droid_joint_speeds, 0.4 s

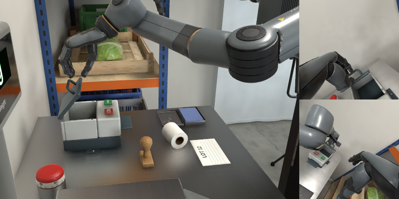R joints 53 72 -34 139 63 -94 71, 498 -152 333, 0 0 -100, 100 0 0, 96, tips 17 -13 122, 29 106 124, 6 107 125, -18 107 121. L joints 63 31 -60 88 25 -74 68, 705 11 210, 19 0 -98, -98 0 -19, 15, tips 16 -31 123, 25 -63 125, 6 -63 124, -14 -64 121. Torso joints 780. Camera 634 839 482, -14 -90 -40, -99 15 0

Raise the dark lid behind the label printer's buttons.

[0.00, 0.00, 0.01, 0.00, 0.01, 0.00, 0.00, 0.00, 0.000, 0.000, 0.000, 0.000, 0.000, 0.000, 0.000, 0.000, 0.000, 0.000, 0.000, 0.000, -0.39, 0.22, -0.25, 0.58, -1.04, 0.01, 0.58, 0.84, 0.000, 0.000, 0.000, 0.000, 0.000, 0.000, 0.000, 0.000, 0.000, 0.000, 0.000, 0.000, -0.003]
